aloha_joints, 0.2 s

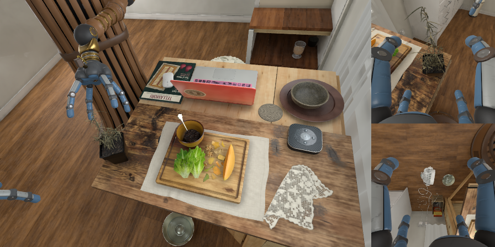R joints 59 49 -73 82 46 -98 -76, 703 -445 218, 0 0 -100, 0 100 0, 195, tips 0 -110 179, 109 0 179, 0 109 179, -109 0 179. L joints -5 -25 -34 122 -33 -48 158, 477 -81 216, 78 -25 -58, 18 -80 58, 190, tips 0 105 181, 104 0 181, 0 -104 181, -104 0 181. Torso joints 525. Camera 1117 25 779, -58 18 -79, 45 88 -14
[-0.095, -0.437, -0.600, 2.129, -0.574, -0.845, 2.755, 0.97, 0.000, 0.105, 0.181, 0.104, 0.000, 0.181, 0.000, -0.104, 0.181, -0.104, 0.000, 0.181, 1.025, 0.852, -1.272, 1.436, 0.811, -1.702, -1.325, 1.00, 0.000, -0.110, 0.179, 0.109, 0.000, 0.179, 0.000, 0.109, 0.179, -0.109, 0.000, 0.179, 0.525]

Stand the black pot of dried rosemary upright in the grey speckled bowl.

[-0.040, -0.351, -0.646, 2.019, -0.594, -0.837, 2.825, 0.94, 0.000, 0.100, 0.179, 0.099, 0.000, 0.179, 0.000, -0.099, 0.179, -0.099, 0.000, 0.179, 1.025, 0.852, -1.272, 1.436, 0.811, -1.702, -1.325, 1.00, 0.000, -0.110, 0.179, 0.109, 0.000, 0.179, 0.000, 0.109, 0.179, -0.109, 0.000, 0.179, 0.525]
